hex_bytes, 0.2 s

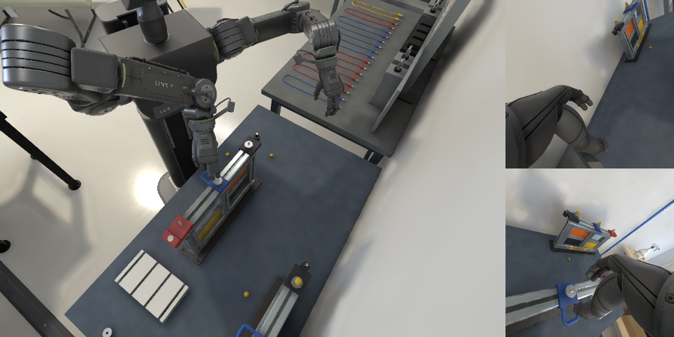R -91 631 381, 0 100 0, 16 0 -99, 48, tips 12 9 105, 20 70 105, 5 70 105, -9 34 56, -18 33 50. L 238 622 607, 0 100 0, -43 0 90, 62, tips 13 -2 104, 20 -76 105, 5 -77 105, -8 -33 56, -18 -33 50. Base. Camera 965, 2 86 51, 100 -2 0

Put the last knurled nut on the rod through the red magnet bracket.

8127F67FF80080080067F8008008008008008008008008008008008008008008007EA8028088008008003B38008008008008008008008008008008008008008008007FF79F823
